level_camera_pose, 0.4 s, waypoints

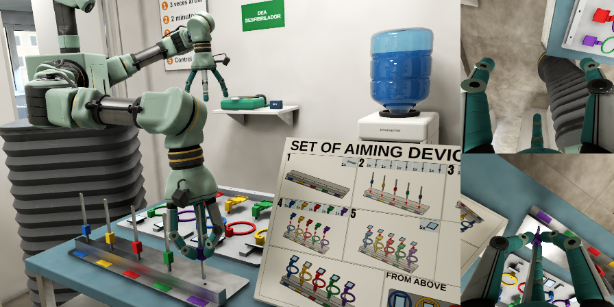R -71 311 660, 8 99 -8, -82 12 56, 13, tips 0 -14 146, 12 7 146, -13 7 146. L -91 100 1436, 0 100 0, 6 0 -100, 142, tips 0 82 147, 71 -41 147, -71 -41 147. Base. Camera 407, -1 21 98, 100 6 0
R482578415508599492418512556013t500500500i500500500m500500500 L477525609500600500506500400142t500500500i500500500m500500500 B500500500

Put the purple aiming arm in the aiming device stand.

R483581415508599493417511555000t500506497i490496495m511495495
